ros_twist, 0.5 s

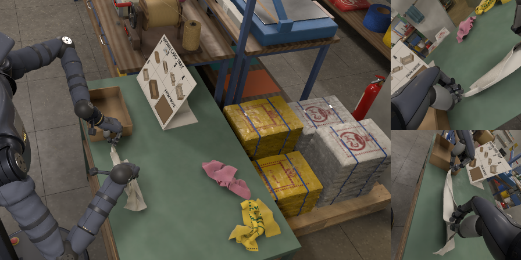R 440 -117 979, 2 0 -100, 43 90 1, 0, tips 14 41 125, 23 55 126, 6 57 125, -10 43 56, -22 42 51. L 449 103 981, 0 0 -100, -100 10 0, 0, tips 15 -40 123, 25 -50 125, 5 -42 122, -10 -43 56, -22 -41 51. Base. Camera 226 -1037 2270, 33 62 -72, 93 -36 11

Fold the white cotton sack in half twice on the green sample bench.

right_twist: {linear: {x: 0.039, y: 0.001, z: 0.215}, angular: {x: 0.01, y: 0.09, z: 0.44}}
right_gripper: {position: 0.000}
right_thumb: {thumb_x: 0.000, thumb_y: 0.000, thumb_z: 0.000}
right_index: {index_x: 0.000, index_y: 0.000, index_z: 0.000}
right_middle: {middle_x: 0.000, middle_y: 0.000, middle_z: 0.000}
right_ring: {ring_x: 0.000, ring_y: 0.000, ring_z: 0.000}
right_little: {little_x: 0.000, little_y: 0.000, little_z: 0.000}
left_twist: {linear: {x: 0.026, y: 0.002, z: 0.212}, angular: {x: 0.00, y: 0.07, z: -0.15}}
left_gripper: {position: 0.000}
left_thumb: {thumb_x: 0.000, thumb_y: 0.000, thumb_z: 0.000}
left_index: {index_x: 0.000, index_y: 0.000, index_z: 0.000}
left_middle: {middle_x: 0.000, middle_y: 0.000, middle_z: 0.000}
left_ring: {ring_x: 0.000, ring_y: 0.000, ring_z: 0.000}
left_little: {little_x: 0.000, little_y: 0.000, little_z: 0.000}
cmd_vel: {linear: {x: 0.000, y: 0.000}, angular: {z: 0.000}}
